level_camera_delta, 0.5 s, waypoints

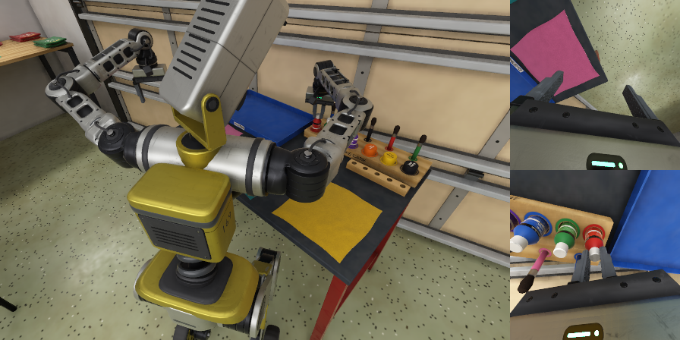R 254 541 959, 7 98 20, -94 0 34, 19. L -386 425 915, 0 100 0, -100 0 -9, 110. Base. Camera 648, -2 66 75, 100 3 0

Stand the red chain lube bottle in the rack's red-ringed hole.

R500504500500500500523 L500500500 B500500500
